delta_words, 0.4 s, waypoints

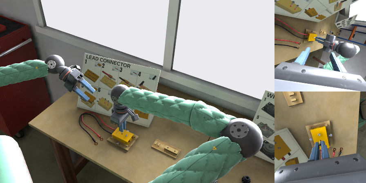R -59 917 799, 0 100 0, -51 0 -86, 8. L -212 782 884, 76 53 -39, 47 -85 -24, 67. Base. Camera 1858, 1 65 76, 100 -1 0

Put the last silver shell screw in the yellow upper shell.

R left 1 down 3 tipaway 0 close 8 L right 0 B500500500
